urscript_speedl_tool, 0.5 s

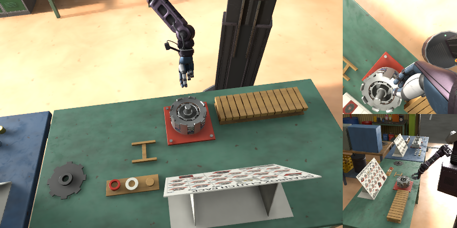R 7 767 695, 6 39 -92, -9 92 38, 7, tips 12 29 105, 20 48 105, 5 49 105, -9 35 49, -19 34 44. Base. Camera 912, -5 81 58, 100 6 0

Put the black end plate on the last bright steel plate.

speedl(in_tool([0.000, -0.016, -0.012, -0.09, 0.00, -0.01]), a=5)
rq_move(233)
set_thumb([0.002, 0.000, 0.000])
set_index([0.000, 0.000, 0.000])
set_middle([0.000, 0.000, 0.000])
set_ring([0.000, 0.000, 0.007])
set_little([0.000, 0.001, 0.005])
set_base([0.000, 0.000, 0.000])
